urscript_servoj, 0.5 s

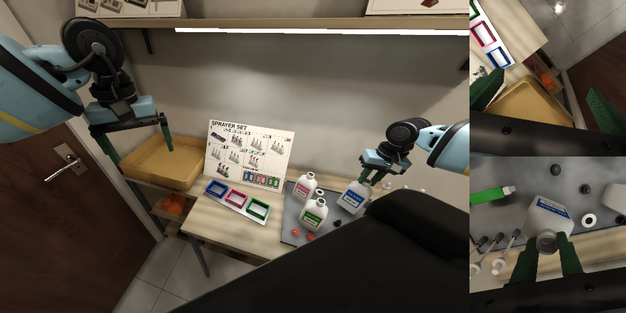R joints 83 102 -82 101 92 -80 39, 281 -621 203, 0 0 -100, 64 77 0, 26. L joints 109 16 -72 84 -84 111 -110, 467 61 405, 0 0 -100, 0 100 0, 110. Torso joints 504. Base. Camera 110 -32 639, 71 -28 -65, -37 -93 0
servoj([1.4414, 1.7833, -1.4276, 1.7610, 1.6016, -1.3905, 0.6742]) # right
rq_move(195) # right
servoj([1.8944, 0.2877, -1.2542, 1.4630, -1.4728, 1.9328, -1.9263]) # left
rq_move(0) # left
set_torso([0.504])
set_base([0.000, 0.000, 0.0000])

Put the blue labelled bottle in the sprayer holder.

servoj([1.6110, 1.6683, -1.2061, 1.8488, 1.6440, -1.7751, 0.8021]) # right
rq_move(254) # right
servoj([1.8917, 0.2877, -1.2555, 1.4613, -1.4737, 1.9314, -1.9283]) # left
